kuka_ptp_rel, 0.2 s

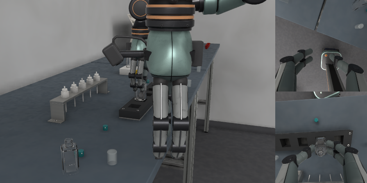R joints 33 4 52 4 -84 -75, 583 -281 926, 0 0 -100, 31 95 0, 27, tips 0 -23 145, 12 21 146, -12 21 146. L joints 24 0 78 0 -102 90, 544 238 991, 0 0 -100, 0 -100 0, 44, tips 0 31 146, 12 -30 147, -12 -30 147. Torso joints 925. Base. Camera 577 606 1164, 2 -96 -28, -100 -2 0

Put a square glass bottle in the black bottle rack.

R: PTP_REL {A1 0.40, A2 -0.03, A3 -1.65, A4 -0.03, A5 1.25, A6 -0.09}
R: GRIP(12.3)
L: GRIP(44.4)
